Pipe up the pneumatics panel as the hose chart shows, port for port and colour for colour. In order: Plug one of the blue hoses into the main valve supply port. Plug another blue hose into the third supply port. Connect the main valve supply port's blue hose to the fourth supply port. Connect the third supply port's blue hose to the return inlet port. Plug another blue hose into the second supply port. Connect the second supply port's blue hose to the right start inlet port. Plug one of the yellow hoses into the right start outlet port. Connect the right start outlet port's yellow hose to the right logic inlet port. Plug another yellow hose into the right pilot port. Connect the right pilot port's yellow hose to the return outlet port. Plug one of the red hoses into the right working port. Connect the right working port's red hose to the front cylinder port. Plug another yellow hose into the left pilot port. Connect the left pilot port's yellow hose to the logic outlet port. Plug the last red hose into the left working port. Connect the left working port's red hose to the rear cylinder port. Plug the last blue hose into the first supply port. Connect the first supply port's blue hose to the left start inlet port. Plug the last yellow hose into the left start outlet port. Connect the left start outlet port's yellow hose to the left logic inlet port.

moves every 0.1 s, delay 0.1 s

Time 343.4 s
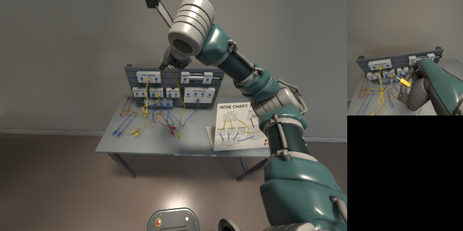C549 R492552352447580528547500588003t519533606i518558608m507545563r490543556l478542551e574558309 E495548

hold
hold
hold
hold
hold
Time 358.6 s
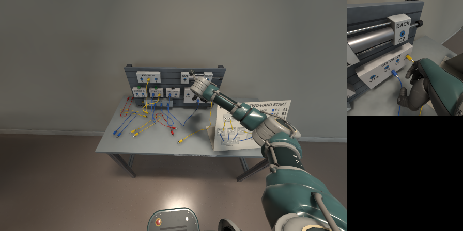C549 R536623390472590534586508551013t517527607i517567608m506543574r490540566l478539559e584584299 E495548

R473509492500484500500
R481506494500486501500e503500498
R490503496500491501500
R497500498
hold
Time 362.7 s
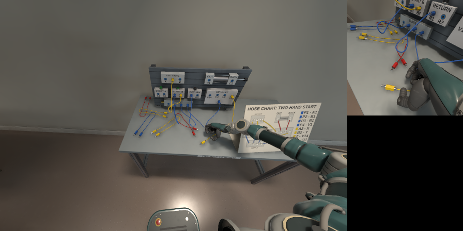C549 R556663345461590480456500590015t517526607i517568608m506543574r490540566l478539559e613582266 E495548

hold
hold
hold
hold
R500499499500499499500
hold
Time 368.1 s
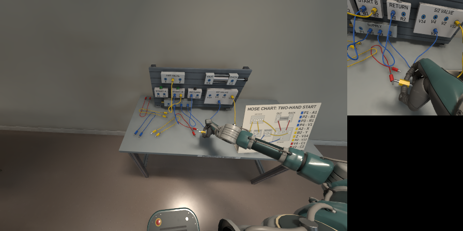C549 R544650345456589510538508592003t517533607i518558608m506545563r490543556l478542551e614586261 E495548

R492471514498538501500
R491471514498538501500e468522535
R490471515498537502500e463518539
R491474518499536502500e459515540
R492478522499533502500
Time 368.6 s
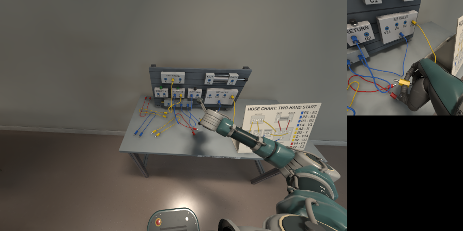C549 R541633355471588537590513541003t517533607i519557607m506545563r490543556l478542551e596599279 E495548

R494484529499529502500
R495490535499524502500t501510495i501492496
R497500541500516501500i501493497
R499508545500509501500i501492496e471493524
R501511543500505500500t502512494i502490495e476491520
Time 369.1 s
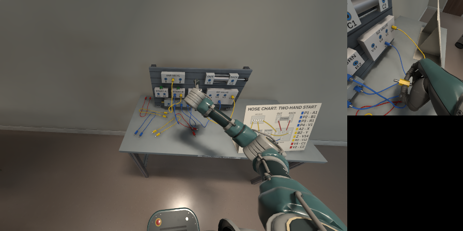C549 R540629374486588546599516500003t517533607i518557607m506545563r490543556l478542551e576600295 E495548

R501510537501502500500e479492516
R501509528501501500500
R500506520
R500503511
Rt501510495i501492496
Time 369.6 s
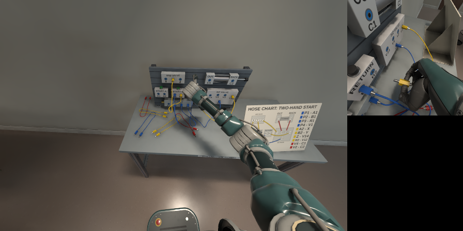C549 R541633390487588546598517495003t517533607i519557607m506545563r490543556l478542551e568597300 E495548

Rt501507496i501495498
R499499499t501506497i501496499
hold
Ri501495498
R499499504
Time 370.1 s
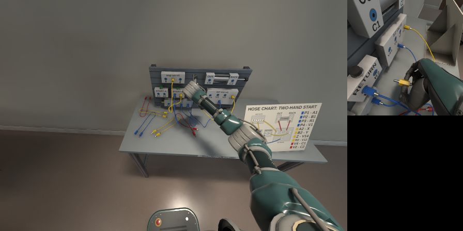C549 R541634391487588546599516496003t517533607i519558608m506545563r490543556l478542551e568597300 E495548

R500500514
R500500520
R500499520501501500500
R500499514t501508496i501493496
Rt501509496i501492496
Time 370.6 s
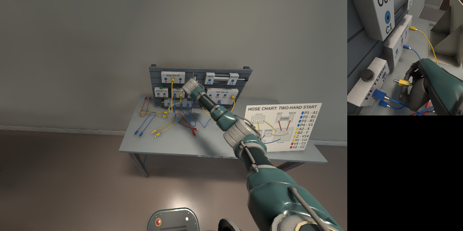C549 R542634398487588547599516495003t517533607i519558608m506545563r490543556l478542551e562594304 E495548

Rt501506497i500495498
hold
hold
hold
hold
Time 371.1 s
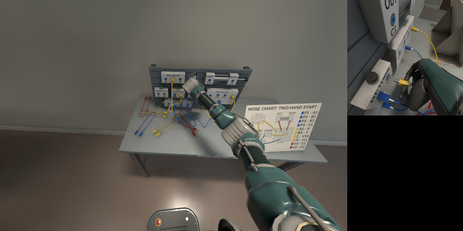C549 R542634400488587547599517495003t517533607i518558608m506545563r490543556l478542551e561593304 E495548

hold
R498500499
hold
R499499498
hold
R500499499
R499499505499505500500
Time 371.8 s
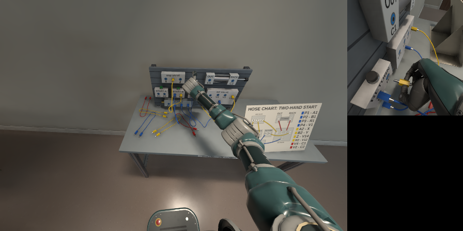C549 R542634400488587547599517495003t517533607i518558608m506545563r490543556l478542551e561593304 E495548

R499499509498509500500
R499498508498507500500i501494497
R500499504499503500500i501495497
R501499502
R500499501i501495498
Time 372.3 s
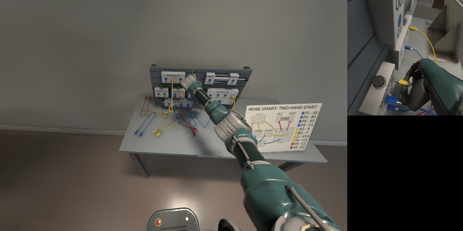C549 R542634403492588546598517486003t517533607i518558608m506545563r490543556l478542551e554589308 E495548

R498498501
R498499501
R499499501
R500499501
hold
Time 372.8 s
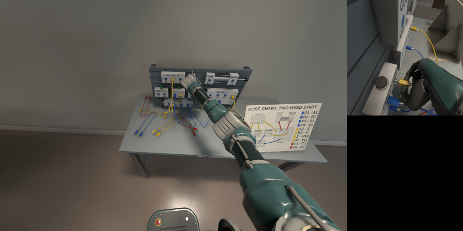C549 R542634405492588546598517486003t517533607i518558608m506545563r490543556l478542551e552589308 E495548

hold
hold
hold
R499499500t501508496i501492496
R500498501t501509496
R499498502i502491496
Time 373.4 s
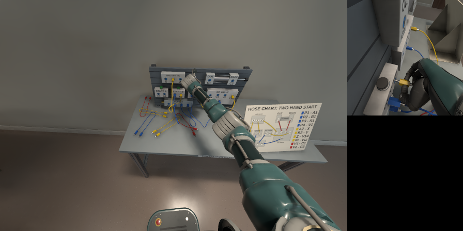C549 R542634405492588546598517486003t516534606i518558608m506545563r490543556l478542551e552588309 E495548

R499499503t502511495i502490495
R499499504t503513493i503488493
R498498504t503515492i502487492
R498498503t504516491i501485491
Rt505517491
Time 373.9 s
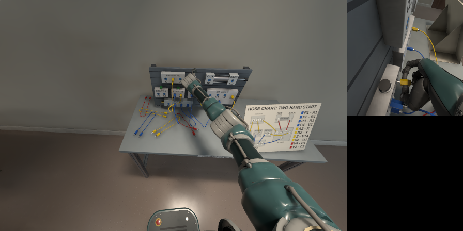C549 R542634407492589546598517485001t514535605i522557608m506545563r490543556l478542551e549587310 E495548

Rt506517490i500483489
hold
R499498499
hold
Rt505517491i504483490
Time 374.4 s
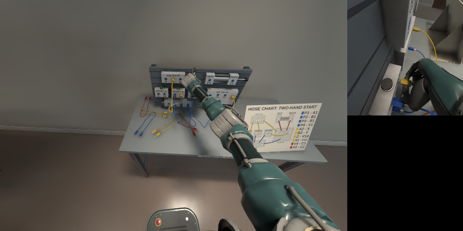C549 R542634407492588546598517486001t514535605i518557608m506545563r490543556l478542551e549586310 E495548

Rt504511495i502490494m500499503r500499502l501499502
Rt503501499i500500498m500499506r500498506l501498505
Rt503495501i499506500m500498509r500498509l501497506
R499499498t503495501i499506500m500500506r500499508l500499506
Rt502494501i499505500m500500503r500499506
Rt502496501i500502500m500500502r500500502l500500502
Rt501497501i500499500m500500502
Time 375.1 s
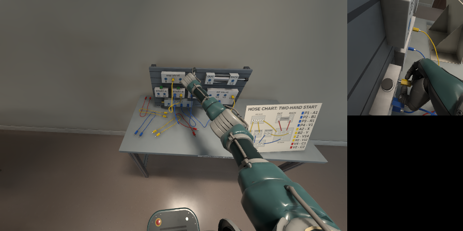C549 R542634407492588546598517486009t518530606i518565608m506543571r490540566l478539558e549587310 E495548

Ri500499500m500500502
R498499497i500499500m500501502l500500501
R499500493500498500500
R500501485500494500500t499499501
R500501480500491499500e530514487
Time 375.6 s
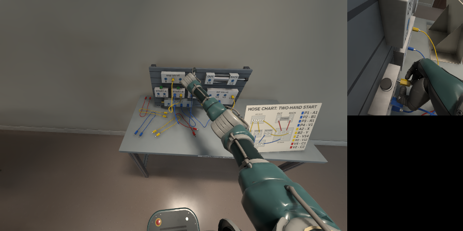C549 R542634405490588546598517488010t519529607i518564608m506544574r490540566l478539560e554590308 E495548

R500500485500493499500t498500500
Rt499501499
hold
hold
Rt500504500i500496500
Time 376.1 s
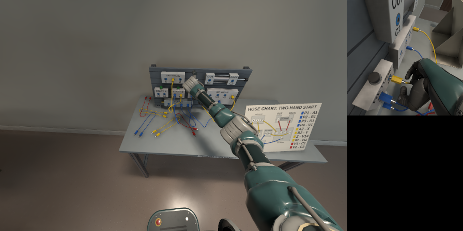C549 R542634401487589545599516496010t517529607i518564608m506544574r490540566l478539560e560592306 E495548

R500499499t500505500i501495500
Ri501495500
Ri501495500
Rt500502500i500495500
R499499499i500495500
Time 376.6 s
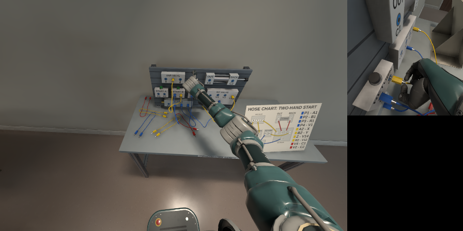C549 R542634401487589545599516495001t517535606i519558608m506544574r490540566l478539560e560592306 E495548

R499498499t500502500i500495500
R499497500t500503500i501495500
R498497502t500503500i500499500
R498498505t501503498i501496497
R497498507t502508495i502491494m500500497r500500498l501500498
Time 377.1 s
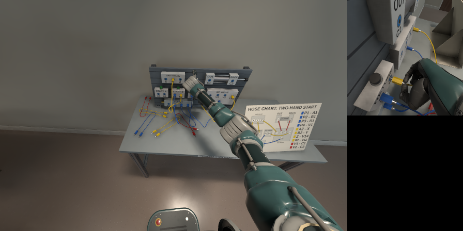C549 R542634402487589545599516495000t517537607i519554609m506544574r490540566l478539560e558591307 E495548

R497497509t501503498i501493497r500500497
R498497511t500504498m500500497l501500497
R497497512i500493496m500500498r500500498l500501498
R497498508t501506497i502493496m500500498r500501498
R496497508
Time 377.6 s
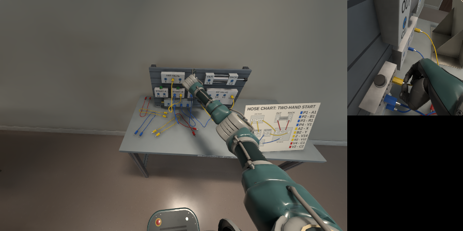C549 R542634405488589544599516495000t517537606i519554608m506544571r490540563l479540557e555589309 E495548

Rt501506497i501491496l500500499
hold
R496497508t501508496i501490495m500500499r500500499
hold
Rt501509496i502488494m500500498r500500498l500500499
hold
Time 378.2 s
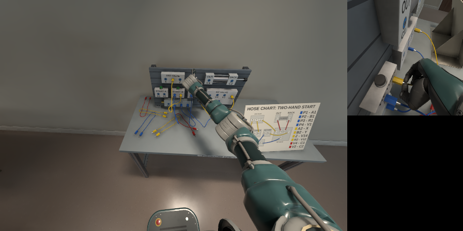C549 R542634405488589544599516494000t517538606i519554608m506544568r490541561l478540555e555589310 E495548

R498499503t502510495i503487493
R500501499
R500501496t501511493i502486491m500500499r500501499l501501499
R499501495
R498500495t502512493i503485491
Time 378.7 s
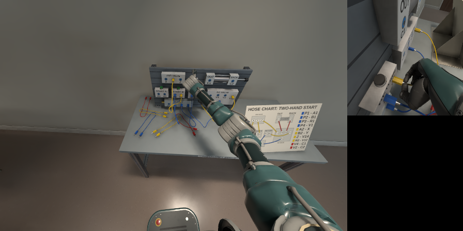C549 R542634403487588545599516495000t518538606i519554609m506544567r490542559l479541554e558591307 E495548

hold
Rt502514491i503484489m500500499r500500499l500500499
hold
Rt502516491i504483488m500501499
Rt501513492i503487490
